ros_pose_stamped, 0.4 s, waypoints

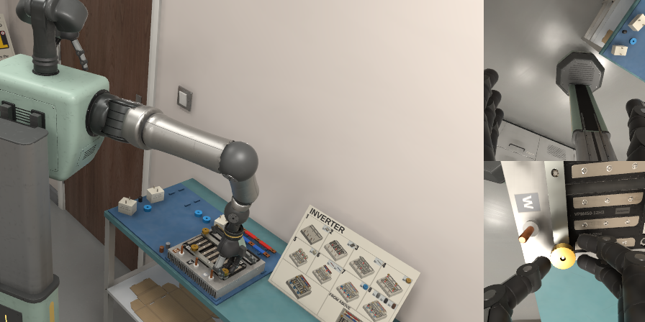R 198 -549 88, -1 0 -100, 90 -43 -1, 27, tips 0 -23 145, 23 22 147, 0 21 147, -23 101 131. L 438 209 547, 0 0 -100, 0 -100 0, 126, tips 0 76 145, 23 -74 147, 0 -74 147, -23 -74 147. Base. Camera -1084 -878 1239, 84 22 -49, 33 -93 14
right_pose: {position: {x: 0.1976, y: -0.5488, z: 0.0877}, orientation: {x: -0.847, y: -0.532, z: 0.005, w: 0.001}}
right_gripper: {position: 0.0268}
right_thumb: {thumb_x: 0.0000, thumb_y: -0.0234, thumb_z: 0.1451}
right_index: {index_x: 0.0230, index_y: 0.0221, index_z: 0.1468}
right_middle: {middle_x: 0.0000, middle_y: 0.0211, middle_z: 0.1466}
right_ring: {ring_x: -0.0230, ring_y: 0.1006, ring_z: 0.1310}
left_pose: {position: {x: 0.4381, y: 0.2090, z: 0.5467}, orientation: {x: -1.000, y: 0.000, z: 0.001, w: 0.000}}
left_gripper: {position: 0.1261}
left_thumb: {thumb_x: 0.0000, thumb_y: 0.0757, thumb_z: 0.1449}
left_index: {index_x: 0.0230, index_y: -0.0741, index_z: 0.1465}
left_middle: {middle_x: 0.0000, middle_y: -0.0741, middle_z: 0.1465}
left_ring: {ring_x: -0.0230, ring_y: -0.0741, ring_z: 0.1465}
base: {forward: 0.0000, left: 0.0000, turn_left: 0.000}

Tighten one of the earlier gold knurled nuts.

right_pose: {position: {x: 0.2029, y: -0.5493, z: 0.0874}, orientation: {x: -0.658, y: -0.753, z: 0.005, w: 0.001}}
right_gripper: {position: 0.0182}
right_thumb: {thumb_x: 0.0000, thumb_y: -0.0172, thumb_z: 0.1451}
right_index: {index_x: 0.0230, index_y: 0.0159, index_z: 0.1468}
right_middle: {middle_x: 0.0000, middle_y: 0.0160, middle_z: 0.1464}
right_ring: {ring_x: -0.0230, ring_y: 0.1028, ring_z: 0.1293}
left_pose: {position: {x: 0.4379, y: 0.2089, z: 0.5468}, orientation: {x: -1.000, y: 0.000, z: 0.001, w: 0.000}}
